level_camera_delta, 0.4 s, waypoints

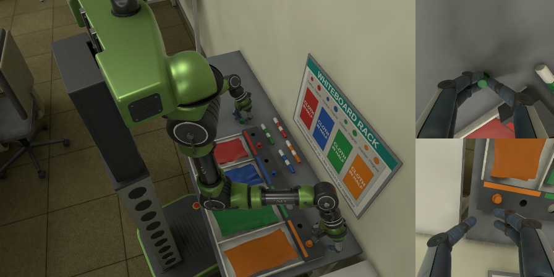R 354 1110 393, 0 100 0, -53 0 85, 29, tips 0 -24 146, 12 23 147, -12 23 146. L 114 1207 1069, 0 100 0, 84 0 -54, 5, tips 0 11 145, 12 -11 146, -12 -11 146. Base. Camera 1227, -4 78 62, 100 6 0

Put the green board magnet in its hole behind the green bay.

R500500500500500500499i500500501m500500501 L501492499500500500495t500491496i500507498m500507498 B500500500
